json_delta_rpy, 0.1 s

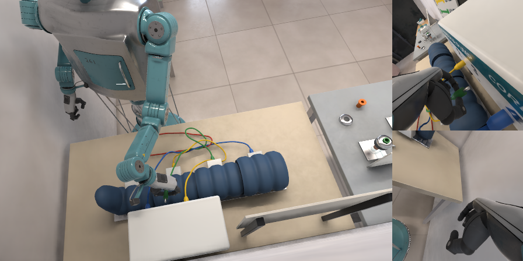R 184 -232 871, -17 3 -99, 97 -17 -17, 16, tips 17 25 106, 17 69 108, 7 44 74. L 511 330 995, 23 -11 -97, 40 -89 20, 4, tips 16 -33 106, 21 -59 108, 6 -45 63. Base. Camera 665 547 1928, -41 -16 -90, -22 97 -7

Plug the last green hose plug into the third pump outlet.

{"left": {"position": {"x": 2.2, "y": 0.7, "z": -0.3}, "rotation": {"roll": -0.4, "pitch": 0.9, "yaw": -0.7}, "grip": 0.00}}
